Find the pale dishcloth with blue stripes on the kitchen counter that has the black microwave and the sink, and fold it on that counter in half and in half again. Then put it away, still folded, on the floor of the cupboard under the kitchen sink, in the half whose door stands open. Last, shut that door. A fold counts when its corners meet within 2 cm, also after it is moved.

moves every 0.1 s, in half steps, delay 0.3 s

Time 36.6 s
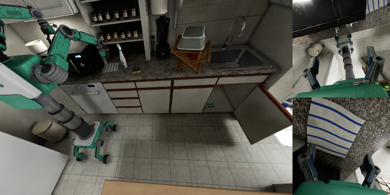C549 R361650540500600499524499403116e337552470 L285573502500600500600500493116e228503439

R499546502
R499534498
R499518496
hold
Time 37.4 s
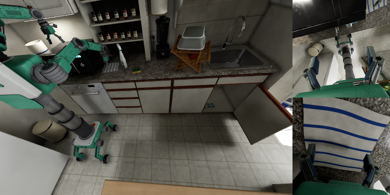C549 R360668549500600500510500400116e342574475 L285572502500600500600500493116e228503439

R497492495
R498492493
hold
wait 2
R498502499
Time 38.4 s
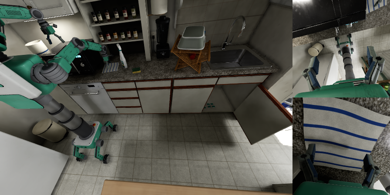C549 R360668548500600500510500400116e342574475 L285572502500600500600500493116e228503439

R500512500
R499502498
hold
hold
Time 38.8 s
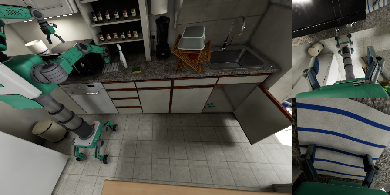C549 R361675550501600500511500401116e345583475 L285573502500600500600500493116e228503439

R497502495
R494502490
R492502481500502500500
R487502470499504502500
R484502459499504502500
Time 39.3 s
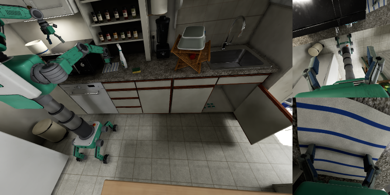C549 R361675550501600500511500401116e345584475 L285572502500600500600500493116e228503439

R481502454500506500500
R479502453500506500500
R479502453500506500500
R482502452500506500500
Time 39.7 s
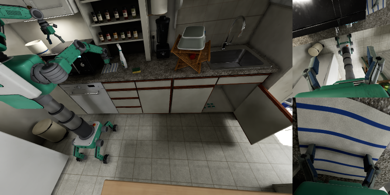C549 R360675547500600500509500400116e341577475 L285573502500600500600500493116e228503439

R481502454500506500500
R481502454
R481502454500504500500
R481502454500506500500
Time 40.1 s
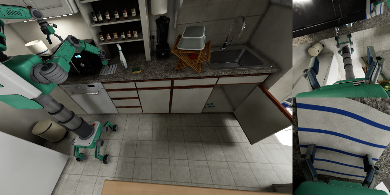C549 R356675537500600500505500400116e335567473 L285572502500600500600500493116e229503439

R481502454500506500500
R479502453500506500500
R482502452499506502500
R481502454499506502500
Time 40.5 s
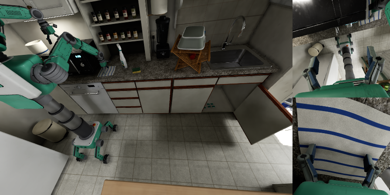C549 R353675529501600500501500400116e331561472 L285572502500600500600500493116e229503439

R481502454500506500500
R479502453
R482502456500504500500
R487502463500504500500
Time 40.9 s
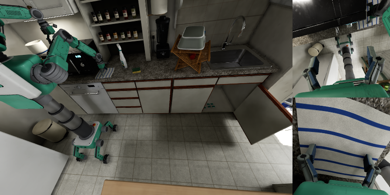C549 R350675520500600500497500400115e328555470 L285572502500600500600500493116e229503439

R490502475
R493502486498502499500
hold
hold
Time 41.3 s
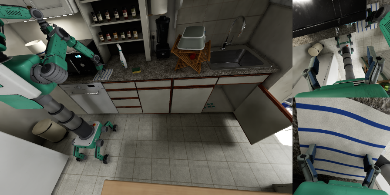C549 R347675513500600501494501400115e326551468 L285572502500600500600500493116e229503439

hold
R500486494e511490499
R499474487502500501495e519476497
R499462479506500500500e525456490
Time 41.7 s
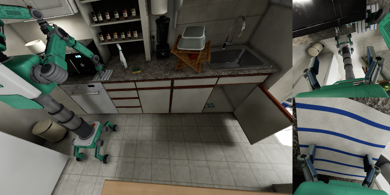C549 R346675512501600500493500400116e325551468 L285572502500600500600500493116e229503439

R496460468515500500486e533444484
R495470455525500500500e554440483
R496482445533500498491
R497488441536500497500
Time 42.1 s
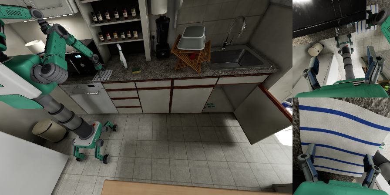C549 R346671510501600502493502400113e329545466 L285573503500600500600500493116e229503439

R495488439536500497490e634488492
R495488439538500497500e625512495
R497486441540500498491e605530501
R496488445540500498500e579546508
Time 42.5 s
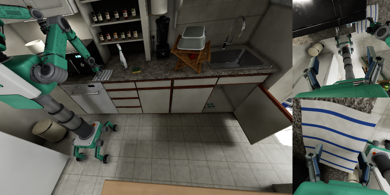C549 R345667499502597523493523403092e347533463 L285572502500600500600500493116e228503439

R494492451538500497497e552558516
R494500467532502498500
R495510486525502498500
R499520504519500497500
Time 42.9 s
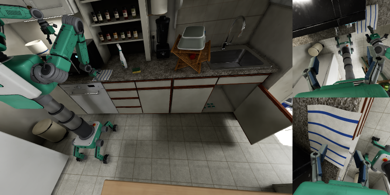C549 R345665487503587549494549413073e370537462 L285572502500600500600500493116e228503439

R500526515517500498500
R501528521515500498500
R500528523515500500500
R499522518513500499500
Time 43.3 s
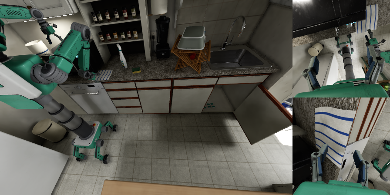C549 R344667483504576565494565424070e373550467 L285572502500600500600500493116e228503439

R501516513511500499500
R498506506
hold
hold
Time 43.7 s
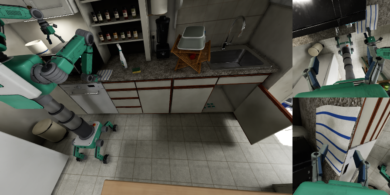C549 R344673488505569572494573431070e372560470 L285572502500600500600500493116e228503439

hold
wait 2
R498498501
hold
hold
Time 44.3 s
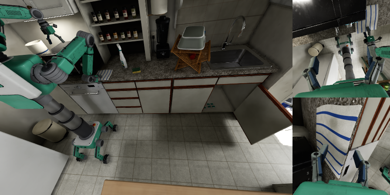C549 R345674489505567574495574433070e372562470 L285572502500600500600500493116e228503439

hold
R499496498500500500472
R499496498501498498460
R498494499501498498460
R498490499500500500460
R498486501500500500460
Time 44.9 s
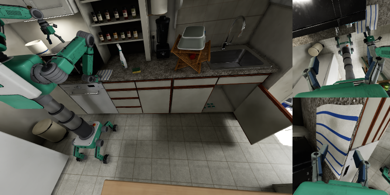C549 R344675489505567574495574433070e372562470 L285572502500600500600500493116e228503439

R498486499500500500470
R498490499
R498492499498500499500
R498484501492500500500
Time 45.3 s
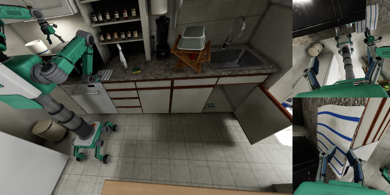C549 R345673490505567574496574433030e372561470 L285572502500600500600500493116e228503439

R498474506485500500500
R499464512475498500500
R497458518468498502500
R496458524467498502500
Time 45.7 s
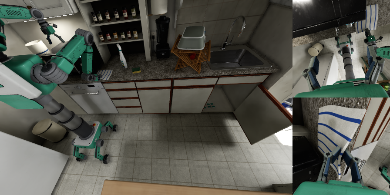C549 R345671490505569572496573431003e372557469 L285573502500600500600500493116e228503439

R496464530465496501500
R497468536463496501500
R496472540463496501500
R496476540465498501500
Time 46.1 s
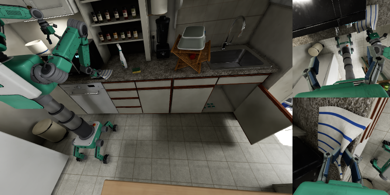C549 R345664494503582557496557418003e371540463 L285572502500600500600500493116e228503439

R495482542465498501500
R493488544465496501500
R493492544465496501500e389546514
R493500542465496501500e436560523
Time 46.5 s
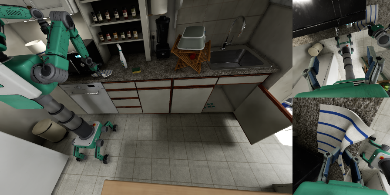C549 R345659503501594534498534406003e352527459 L285572502500600500600500493116e228503439

R500506541465496499500e473568532
R500512539467496500500e499574537
R501514537469498500500e519574538
R500518531473500499500e532574537
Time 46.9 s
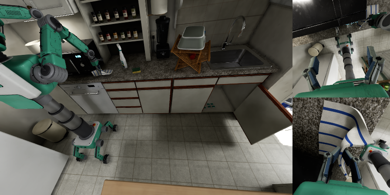C549 R344657512500599513500513401003e329534461 L284572502500600500600500493116e228503439

R503518530478500498500e537576534
R501522529479500501500e537586532
R501524527479500501500e534594528
R502520523484500500500
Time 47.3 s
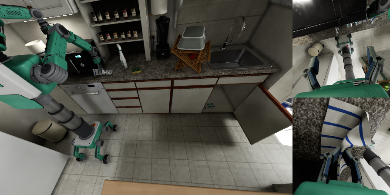C549 R344661521500599487502487401003e331548468 L285572502500600500600500493116e229503439

R500514515488500499500
R498504506
R498498499498500499500
hold
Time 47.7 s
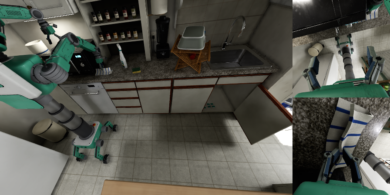C549 R344666528500596472502472404003e337564473 L285573502500600500600500493116e228503439

hold
hold
hold
R497496495
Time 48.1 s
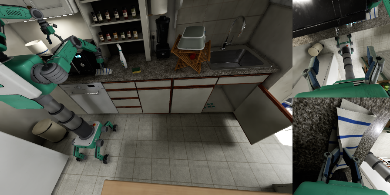C549 R344667529501595469502469405003e338569474 L285572502500600500600500493116e228503439

R498496493
hold
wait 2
R497496497500500500516
hold
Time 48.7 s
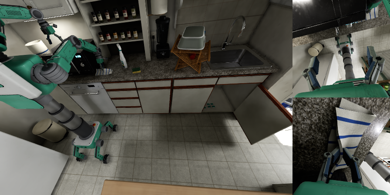C549 R344667529501595469502469405003e338568474 L285572502500600500600500493116e228503439

hold
hold
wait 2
R499496498500500500515
hold
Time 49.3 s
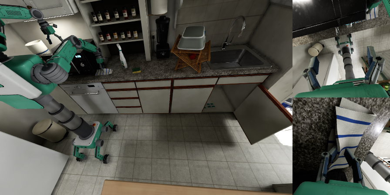C549 R344667529501595469502469405020e338568474 L285572502500600500600500493116e228503439

hold
hold
R499492498502500499504
R499482502509500498500
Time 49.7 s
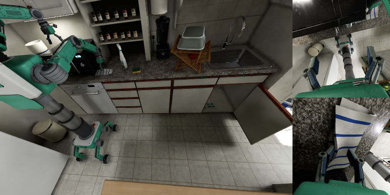C549 R344667529501595469502469405035e338568474 L285572502500600500600500493116e228503439

R499472504516500500506
R499466502523500500500
R500470500521492499505
R499482498512478501500
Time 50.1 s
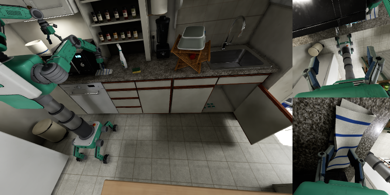C549 R344666529501596472502472404039e337566473 L285573502500600500600500493116e228503439

R497494495505466503504
R500498494503462503500
R500496494503460503505
R498496491503460503500
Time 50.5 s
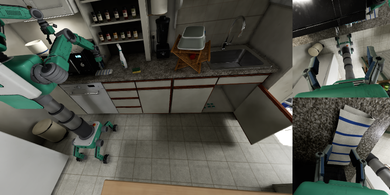C549 R344661530502599485509485402050e335555471 L285572502500600500600500493116e228503439

R500498492503462503505
R500500492503462503500
R500500492503462503504
R498502491501462502500
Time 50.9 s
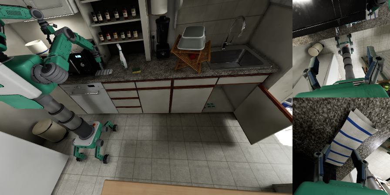C549 R344661529504599488537488408059e337552470 L285572502500600500600500493116e228503439

R499502489501462502505
R499502489503462505500
R500500492503462505505
R500500492503462503500
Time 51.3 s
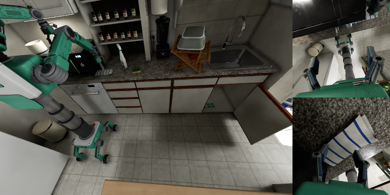C549 R345662528504600491561490422068e339550470 L285572502500600500600500493116e228503439

R498500491503462503505
R499500489503462503500
R499502489503462503504
R500502492503462503500
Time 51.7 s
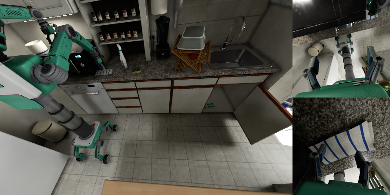C549 R345663526503600494581494442078e342548469 L285572502500600500600500493116e228503439

R498500491503462503505
R499500489503462503500
R498500491501464502500
R498500493501472502503
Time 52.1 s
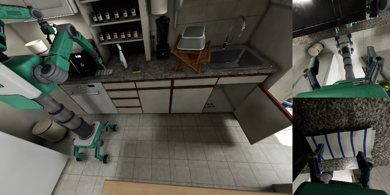C549 R345664525502600497594497467087e346546469 L285572502500600500600500493116e228503439

R499498496501482502500
hold
R499496498
hold
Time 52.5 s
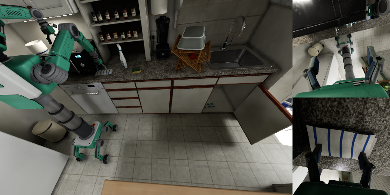C549 R345665523501600499600499492095e350545469 L285572502500600500600500493116e228503439

hold
R499504498
R499516498
R499524498
R499526498
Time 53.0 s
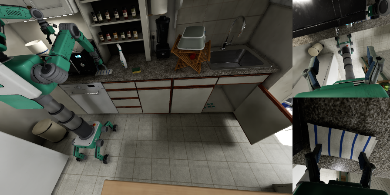C549 R345665523500600500600500495095e351545469 L285572502500600500600500493116e228503439

R499524498
R499524498
R497520497
R497510497
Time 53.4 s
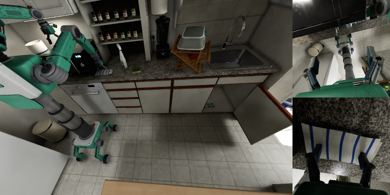C549 R345671523500600500600500495095e351549470 L285573502500600500600500493116e228503439

R497506497500500500497
R499504498500500500509
hold
hold
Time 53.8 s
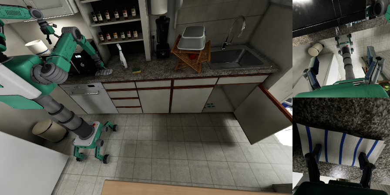C549 R345673523500600500600500495095e351552471 L285572502500600500600500493116e228503439

R497504497500504500500
R497504495500512500500
R498502491500522500500
R499502487498530499500
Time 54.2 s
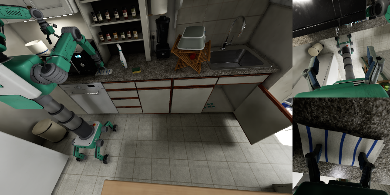C549 R345673523500600500600500495094e351551471 L285572502500600500600500493116e229503439

R499502487498536499500
R499502487499538502500
R499502487499538502500
R501502488500536500500
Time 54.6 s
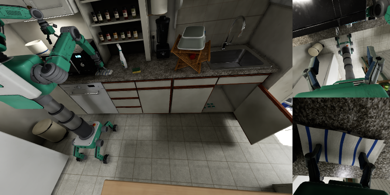C549 R345673522501600500598499479095e349551471 L285572502500600500600500493116e229503439

R499502487500536500500
R500502485500538500500
R499502487500538500500
R499502487500538500500
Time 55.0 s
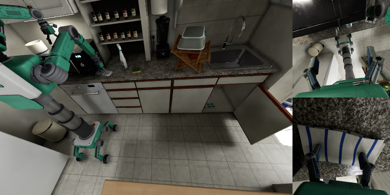C549 R346673521500600501589500454095e346550470 L285572502500600500600500493116e229503439

R499502487498538501500
R501502488498538501500
R501502488500536500500
R499502487500536500500
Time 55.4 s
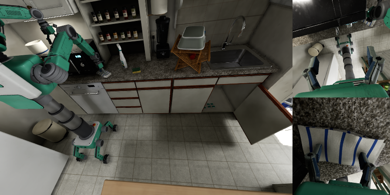C549 R346673519500600501574500432095e343549470 L285572502500600500600500493116e229503439

R499502487500538500500
R500502485500538500500
R500502485500538500500
R499502487500538500500
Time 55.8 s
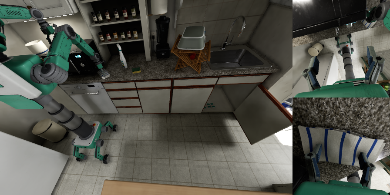C549 R346673517500600500554500416095e341548469 L285572502500600500600500493116e229503439

R499502487500538500500
R499502487500536500500
R499502487499536502500
R499502487499538502500
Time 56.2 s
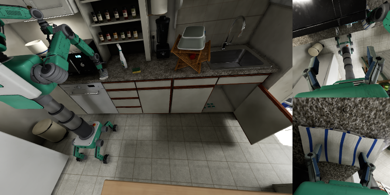C549 R346673515501600500530500405095e338547469 L285572502500600500600500493116e229503439

R499502487500534500500
R499502489500528500500
R498502491500518500500
R498502493500510500500
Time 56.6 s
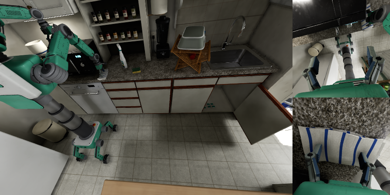C549 R346673513500600500504500400095e336547468 L285572502500600500600500493116e229503439

hold
hold
R499484496
R499472489502500501497
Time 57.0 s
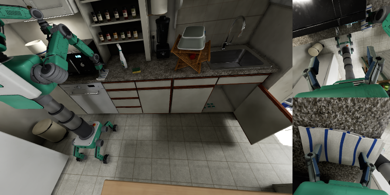C549 R346673513500600500494500400095e334547468 L285572502500600500600500493116e229503439

R497464479508500500500
R496464468515502500492
R497470456525502498500 L497496495
R498484446534500496487
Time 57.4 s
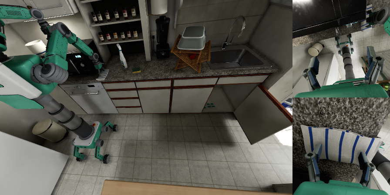C549 R346670511500600501494501400095e334544467 L285573502500600500600500493116e229503439

R497490441538500497500
R497492441538500497495
R499492442538500497500
R497492441540500496495e579522506
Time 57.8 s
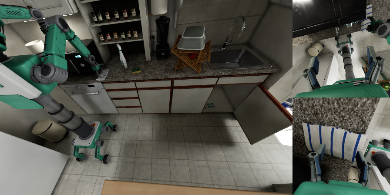C549 R346665502502598521493521402082e340533462 L285572502500600500600500493116e228503439

R496490443540500496500
R495492449538500497500
R496500466533500498500
R498510485530500497500
